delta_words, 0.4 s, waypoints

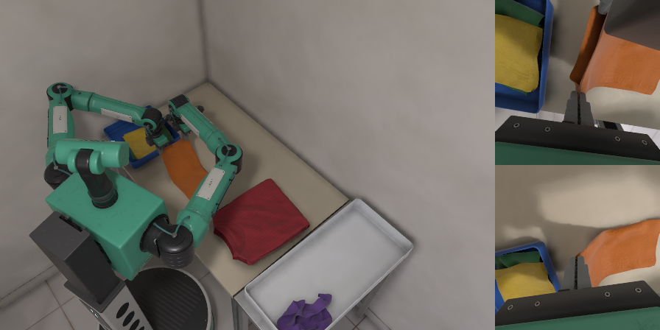R -288 1404 1254, 0 100 0, 60 0 -80, 2. L -395 1411 1178, 0 100 0, 66 0 -75, 2. Base. Camera 1543, 0 79 61, 100 0 0

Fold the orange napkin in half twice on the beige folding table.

R right 14 up 2 near 15 ccw 1 open 3 L right 13 up 1 near 15 cw 1 close 2 B500500500
